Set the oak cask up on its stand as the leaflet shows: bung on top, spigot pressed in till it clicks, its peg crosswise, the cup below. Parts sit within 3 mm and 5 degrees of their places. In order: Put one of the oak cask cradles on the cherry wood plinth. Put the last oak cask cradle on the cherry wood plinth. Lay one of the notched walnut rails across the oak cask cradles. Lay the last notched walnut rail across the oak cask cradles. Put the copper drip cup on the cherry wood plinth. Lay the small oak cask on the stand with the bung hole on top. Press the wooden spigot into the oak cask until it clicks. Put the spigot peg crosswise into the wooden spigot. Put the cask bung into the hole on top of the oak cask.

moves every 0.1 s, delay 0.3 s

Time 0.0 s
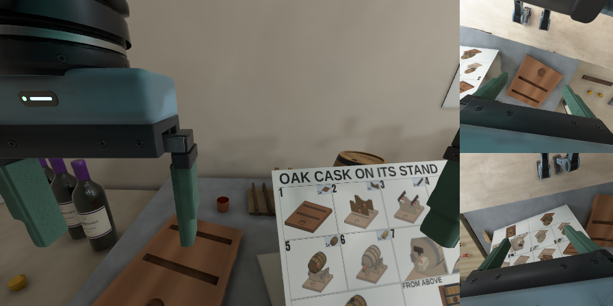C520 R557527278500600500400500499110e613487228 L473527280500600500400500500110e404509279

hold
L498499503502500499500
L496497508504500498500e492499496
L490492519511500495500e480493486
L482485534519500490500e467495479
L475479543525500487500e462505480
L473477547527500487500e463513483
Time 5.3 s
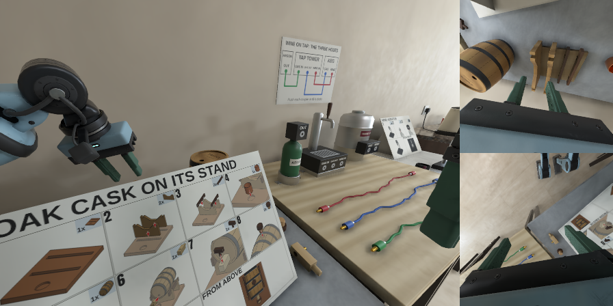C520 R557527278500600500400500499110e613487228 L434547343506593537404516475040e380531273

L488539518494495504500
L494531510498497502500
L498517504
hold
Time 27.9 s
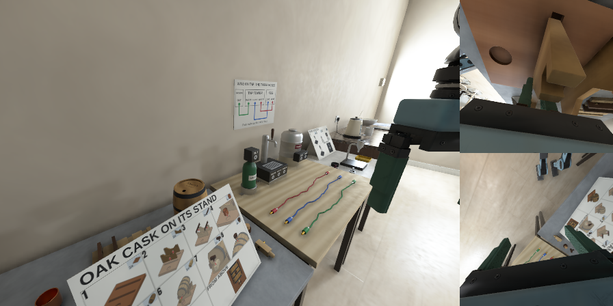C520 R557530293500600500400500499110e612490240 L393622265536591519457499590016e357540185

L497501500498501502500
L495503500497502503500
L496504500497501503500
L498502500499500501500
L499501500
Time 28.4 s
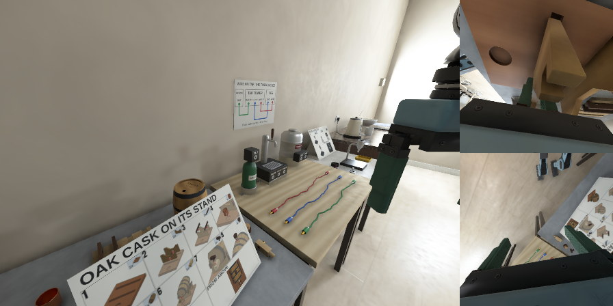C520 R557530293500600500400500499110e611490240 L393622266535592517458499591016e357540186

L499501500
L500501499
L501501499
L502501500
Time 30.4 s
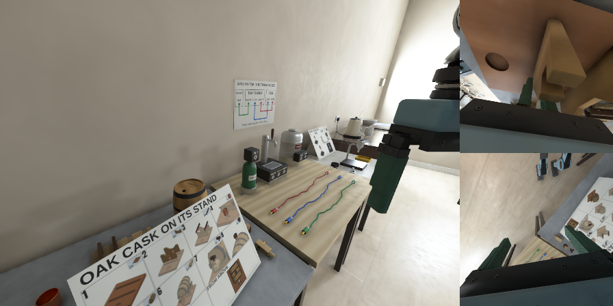C520 R557530293500600500400500499110e611490240 L392626266536592516459501591016e356541189

hold
hold
L500500500500500500518
hold
hold
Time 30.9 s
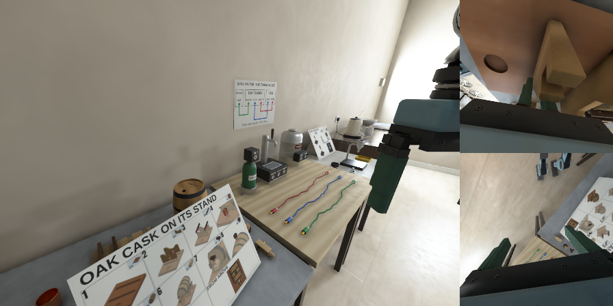C520 R557530293500600500400500499110e611490240 L392628266535592515459501591016e355541190

hold
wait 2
L498495499
L495487498501500500503
L491472497e508497481
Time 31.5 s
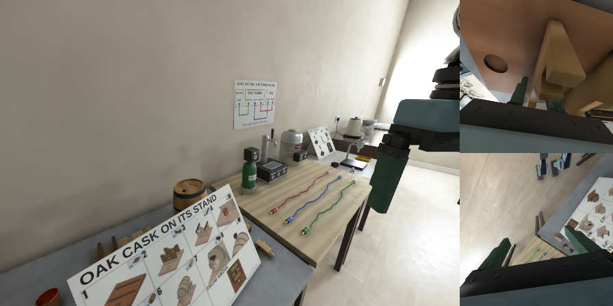C520 R557530293500600500400500499110e611490240 L392628266535592515459501591034e355541190

L488460499501502501495e509498480
L489459513501508504500e500502500
L492466531502515507500e488508525
L495476546504520509500e482511547
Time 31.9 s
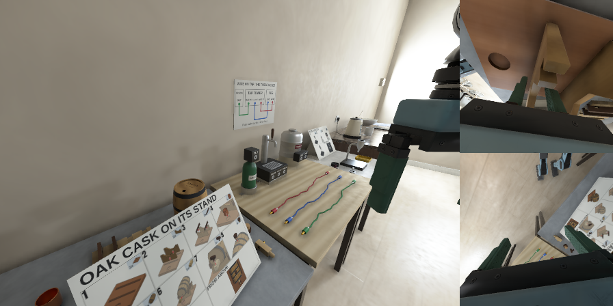C520 R557530293500600500400500499110e611490240 L390624265535592516459500591037e357540185

L497485552504522510500e482513559
L498491554503522511500e485518563
L499492555503522511500
L499495556503523510500
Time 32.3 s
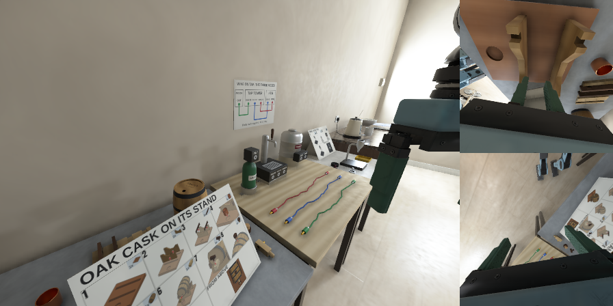C520 R557530293500600500400500499110e611490240 L386606276530594514476493597032e354542193

L499500555503523510500
L498503556502523510500
L498505556501523509500
L499507555501523509500
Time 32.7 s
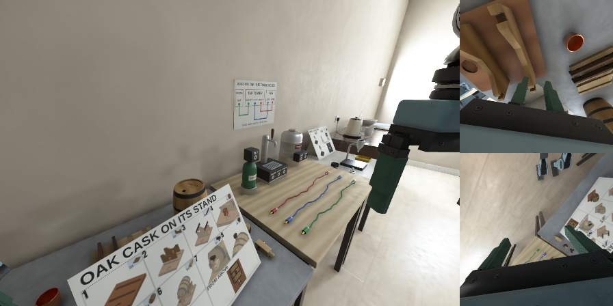C520 R557531293500600500400500499110e611490240 L386603300520598509511489599032e350550221

L499510555501523509500e522508555
L498513555500523509500e526505553
L497516554500523508500
L498525547499520507500
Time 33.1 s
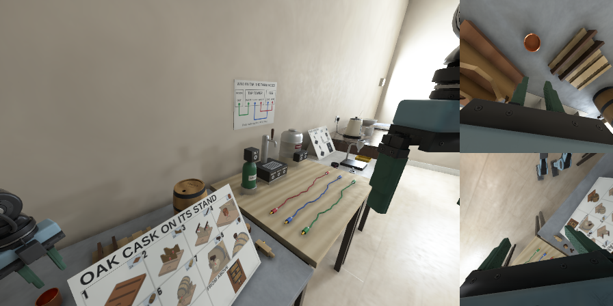C520 R557531293500600500400500499110e611490240 L386605324510599505545491589032e355556247

L498532539499516506500
L498531523500509504500
L498524509
L497514500
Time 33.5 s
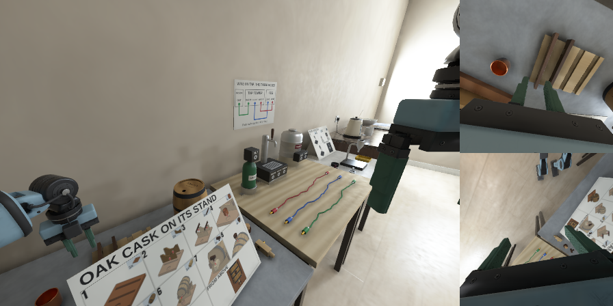C520 R557530293500600500400500499110e611490240 L386612345501600501572499569032e368559269

hold
hold
hold
L501505499499500500500
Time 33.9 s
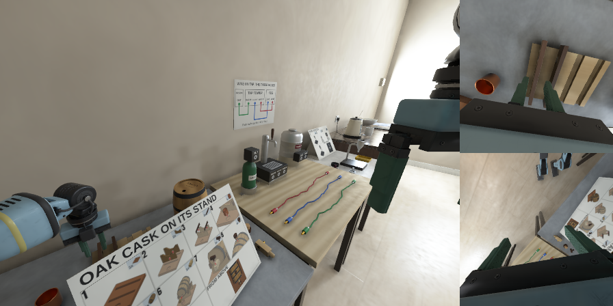C520 R557530293500600500400500499110e611490240 L385622351498600500578502563032e373563274

L502510499
L503518499499499500500
L502524499499499499500
L501524499
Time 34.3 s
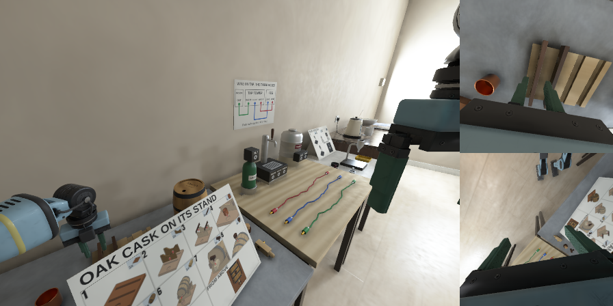C520 R557530293500600500400500499110e611490240 L385623351498600500577502563032e373563274

L500518500500500500468
L500509500
L500503500
hold
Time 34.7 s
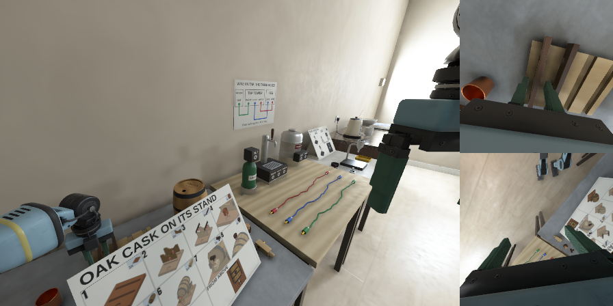C520 R557530293500600500400500499110e611490240 L386632350499600498577502564032e374567275

hold
L500499500
L500497500
L500491500
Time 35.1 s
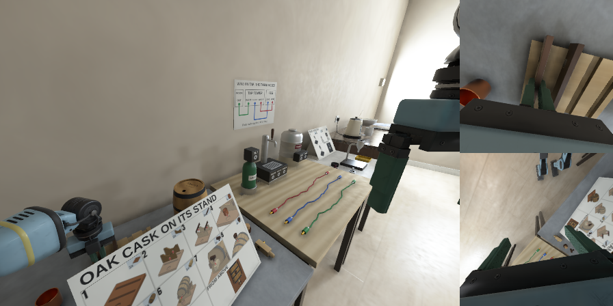C520 R557530293500600500400500499110e611490240 L386635350498600498577502564009e375568275

L500485500
L500478500
L500475500
L500483500499500500500
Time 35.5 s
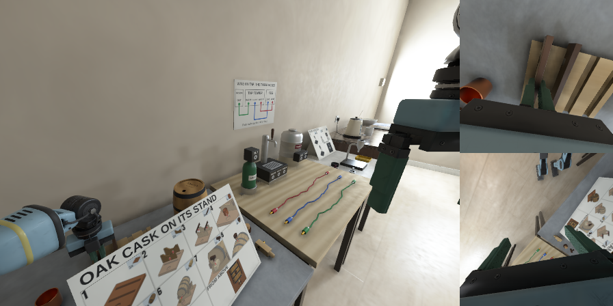C520 R557530293500600500400500499110e611490240 L386632350498600498577502564009e374567275

hold
hold
hold
L500497496
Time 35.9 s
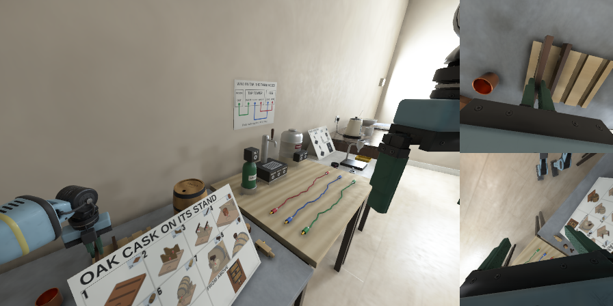C520 R557530293500600500400500499110e611490240 L386624350498600498577503564009e373564275

L499493489500501500500
L496485476500502500500
L493479464500503499500
L491475456500504499500
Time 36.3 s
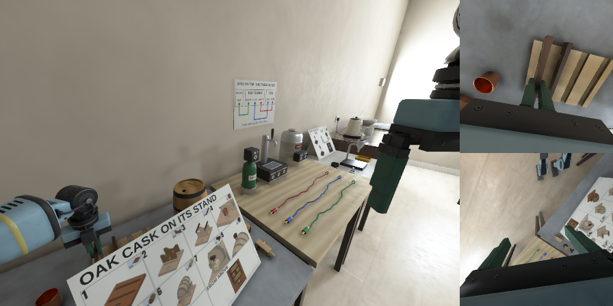C520 R557530293500600500400500499110e611490240 L386623349498600498577503564009e373564274

L491474453499504499500
L491474452499504499500
L491475452499504499500
L491476451498504500500
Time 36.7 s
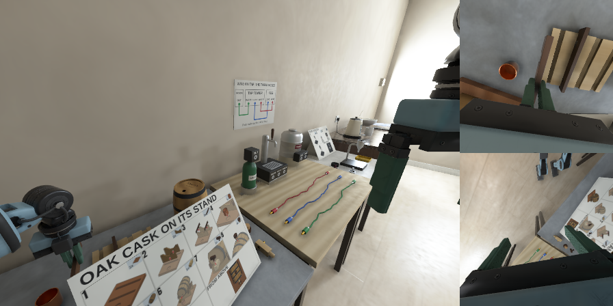C520 R557530293500600500400500499110e612490240 L383614334498600499580502560009e363560262

L491478451499504500500
L490480450499505499500
L490484449499505499500
L490487448499505499500
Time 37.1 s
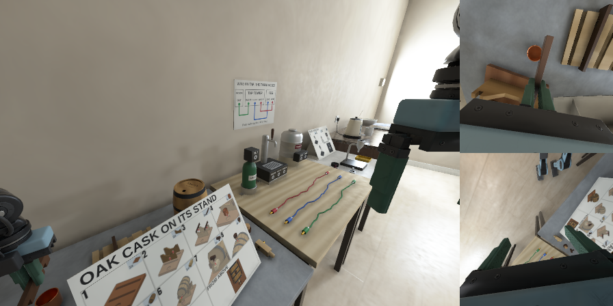C520 R557530293500600500400500499110e611490240 L379603314498600498583502555009e354555244

L491490448499504499500
L490494447499504499500e502491445
L490499448499505499500e506493444
L491511454500504499500e509495447
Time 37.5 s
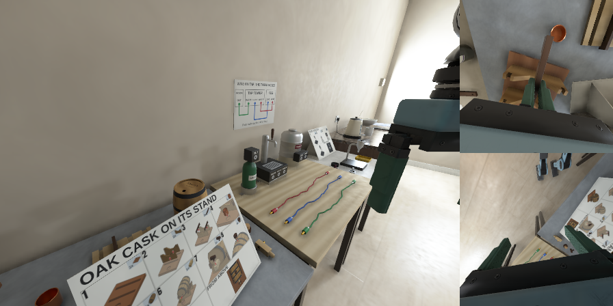C520 R557530293500600500400500499110e611490240 L374596292499600498587502549009e350550222

L493522463500503500500e510494457
L496524479
L499520493
L500511500
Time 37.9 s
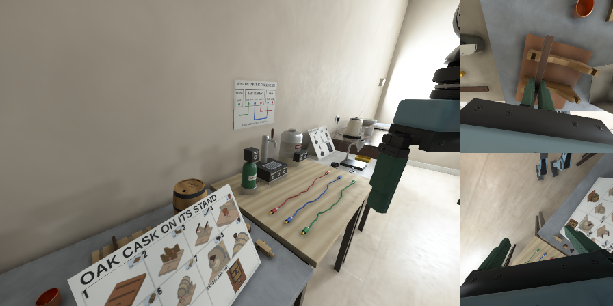C520 R557531294500600500400500499110e611490241 L370599272499600498590502544009e352546199

L500504501
hold
hold
L499498501
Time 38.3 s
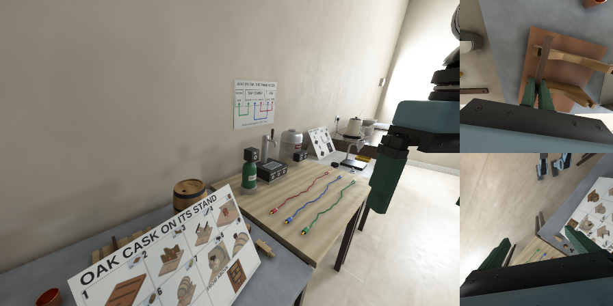C520 R557531294500600500400500499110e611490240 L369606268499600497591502542009e354545192

L497497502
L496497502
L496497502
hold
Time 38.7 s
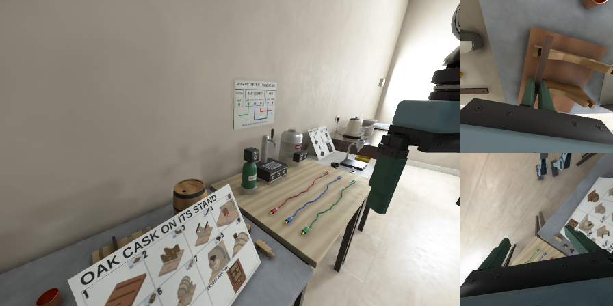C520 R557531294500600500400500499110e611490240 L369605268499600498590502543009e354545193

hold
hold
L500503500501500497500
L501506499502500495500
L501506499502500495500
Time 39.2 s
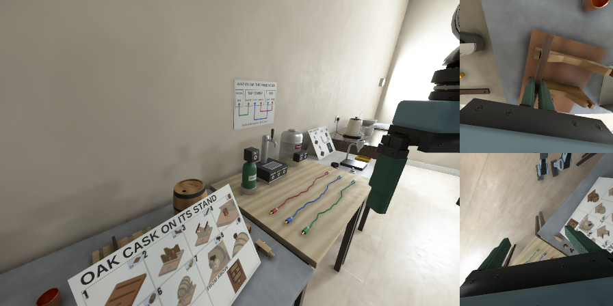C520 R557531294500600500400500499110e611490240 L367604269499600497590502543009e354545193

L500505500502500497500
L500503500
L500502499
L500502499
